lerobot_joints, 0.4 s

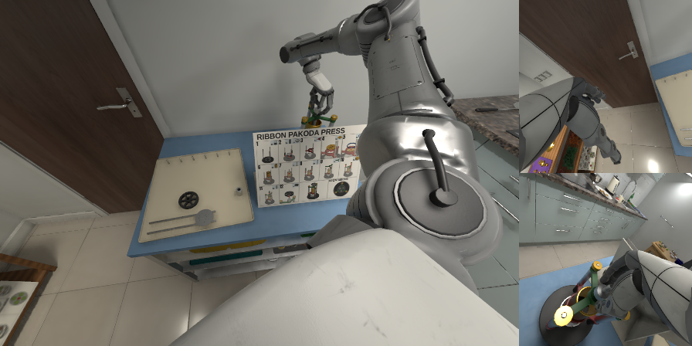R joints 94 73 -119 64 117 -105 173, 540 -650 238, 0 -1 -100, -100 -10 0, 36, tips 14 25 134, 26 77 135, 7 77 135, -11 44 69. L joints 62 69 -19 124 75 -106 57, 583 313 465, 0 0 -100, -100 0 0, 104, tips 9 10 133, 25 -112 135, 7 -113 135, -11 -113 131. Torso joints 747. Base. Head -35 50. Camera 119 -45 640, 52 -37 -77, -57 -82 0
{"right_j1.pos": 94.1, "right_j2.pos": 73.0, "right_j3.pos": -118.8, "right_j4.pos": 64.2, "right_j5.pos": 117.5, "right_j6.pos": -104.6, "right_j7.pos": 173.1, "right_grip.pos": 35, "right_thumb_x.pos": 14.3, "right_thumb_y.pos": 24.8, "right_thumb_z.pos": 134.0, "right_index_x.pos": 25.8, "right_index_y.pos": 77.0, "right_index_z.pos": 135.2, "right_middle_x.pos": 6.9, "right_middle_y.pos": 76.8, "right_middle_z.pos": 134.9, "right_ring_x.pos": -10.5, "right_ring_y.pos": 44.2, "right_ring_z.pos": 69.3, "left_j1.pos": 61.9, "left_j2.pos": 69.4, "left_j3.pos": -18.7, "left_j4.pos": 124.3, "left_j5.pos": 75.3, "left_j6.pos": -106.4, "left_j7.pos": 56.9, "left_grip.pos": 100, "left_thumb_x.pos": 8.8, "left_thumb_y.pos": 9.9, "left_thumb_z.pos": 133.1, "left_index_x.pos": 24.9, "left_index_y.pos": -112.5, "left_index_z.pos": 134.8, "left_middle_x.pos": 6.5, "left_middle_y.pos": -112.6, "left_middle_z.pos": 135.3, "left_ring_x.pos": -11.3, "left_ring_y.pos": -113.2, "left_ring_z.pos": 131.3, "t1.pos": 746.9, "forward.pos": 0.0, "left.pos": 0.0, "turn_left.pos": 0.0, "pan.pos": -35.0, "tilt.pos": 50.4}

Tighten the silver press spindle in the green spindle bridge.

{"right_j1.pos": 96.6, "right_j2.pos": 75.6, "right_j3.pos": -120.8, "right_j4.pos": 73.0, "right_j5.pos": 110.9, "right_j6.pos": -100.7, "right_j7.pos": 166.7, "right_grip.pos": 35, "right_thumb_x.pos": 14.1, "right_thumb_y.pos": 24.9, "right_thumb_z.pos": 133.7, "right_index_x.pos": 25.9, "right_index_y.pos": 77.5, "right_index_z.pos": 134.9, "right_middle_x.pos": 6.9, "right_middle_y.pos": 76.8, "right_middle_z.pos": 134.9, "right_ring_x.pos": -10.5, "right_ring_y.pos": 43.5, "right_ring_z.pos": 71.3, "left_j1.pos": 61.6, "left_j2.pos": 69.5, "left_j3.pos": -18.6, "left_j4.pos": 124.5, "left_j5.pos": 75.2, "left_j6.pos": -106.2, "left_j7.pos": 57.0, "left_grip.pos": 100, "left_thumb_x.pos": 8.8, "left_thumb_y.pos": 9.9, "left_thumb_z.pos": 133.1, "left_index_x.pos": 24.9, "left_index_y.pos": -112.5, "left_index_z.pos": 134.8, "left_middle_x.pos": 6.5, "left_middle_y.pos": -112.6, "left_middle_z.pos": 135.3, "left_ring_x.pos": -11.3, "left_ring_y.pos": -113.2, "left_ring_z.pos": 131.3, "t1.pos": 748.9, "forward.pos": 0.0, "left.pos": 0.0, "turn_left.pos": 0.0, "pan.pos": -34.9, "tilt.pos": 50.4}
